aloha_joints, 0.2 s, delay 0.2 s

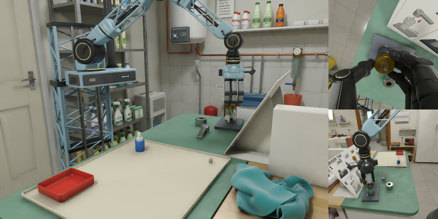R joints -33 48 -6 83 6 49 74, 739 375 975, 1 0 -100, 66 -75 1, 45, tips 0 -32 176, 30 23 177, 0 37 179, -30 23 177. Torso joints 581. Camera 1378 -645 1216, -72 65 -23, 68 74 -2
[-0.575, 0.839, -0.110, 1.455, 0.104, 0.848, 1.288, 0.30, 0.000, -0.032, 0.176, 0.030, 0.023, 0.177, 0.000, 0.037, 0.179, -0.030, 0.023, 0.177, 0.581]

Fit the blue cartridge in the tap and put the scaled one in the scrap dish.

[-0.436, 0.833, 0.099, 1.466, -0.099, 0.840, 0.631, 0.20, 0.000, -0.021, 0.173, 0.030, 0.022, 0.177, 0.000, 0.023, 0.176, -0.030, 0.023, 0.177, 0.580]
